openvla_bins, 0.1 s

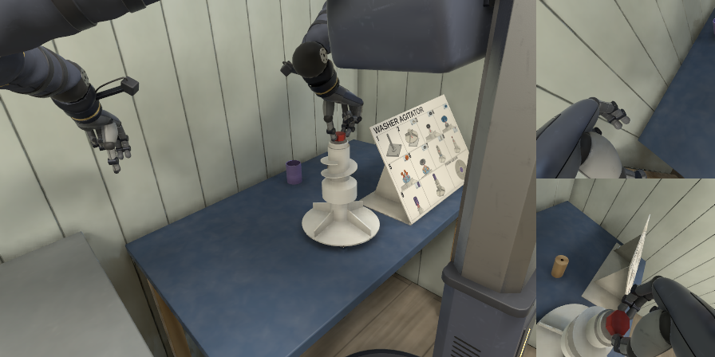R 182 -116 857, 10 89 44, 80 -34 50, 28, tips 14 25 124, 23 69 125, 6 66 124, -10 40 65, -21 39 59. L -337 -43 767, 11 89 44, 18 42 -89, 68, tips 15 -5 124, 24 -88 125, 6 -88 125, -10 -40 66, -22 -39 59. Base. Camera 587, -11 -89 -44

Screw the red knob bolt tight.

128 128 128 132 163 145 29 128 128 128 128 128 128 128 128 128 128 128 128 128 128 128 128 128 128 128 128 128 180 128 128 128 128 128 128 128 128 128 128 128 128 128 128 128 128 128 128
